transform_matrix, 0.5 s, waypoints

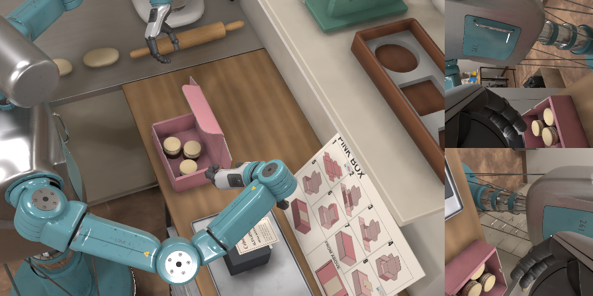R 499 -196 1129, 28 72 -64, -96 19 -21, 39, tips 15 20 124, 21 74 125, 4 75 126. L 492 222 1136, 36 -48 -80, 82 58 2, 40, tips 15 -19 124, 21 -74 125, 4 -74 125. Base. Camera 133 -862 2353, 26 50 -83, 92 -38 6
right matrix: 0.036 -0.959 0.282 0.499 -0.670 0.186 0.719 -0.196 -0.741 -0.215 -0.636 1.129; gripper: 0.039; thumb: 0.015 0.020 0.124; index: 0.021 0.074 0.125; middle: 0.004 0.075 0.126
left matrix: -0.452 0.817 0.358 0.492 0.663 0.576 -0.478 0.222 -0.597 0.022 -0.802 1.136; gripper: 0.040; thumb: 0.015 -0.019 0.124; index: 0.021 -0.074 0.125; middle: 0.004 -0.074 0.125
base: 0.000 0.000 0.000

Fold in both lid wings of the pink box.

right matrix: -0.006 -0.969 0.249 0.517 -0.773 0.163 0.614 -0.172 -0.635 -0.188 -0.749 1.116; middle: 0.004 0.074 0.126
left matrix: -0.043 0.968 0.248 0.516 0.788 0.185 -0.588 0.181 -0.615 0.170 -0.770 1.120; middle: 0.004 -0.075 0.125
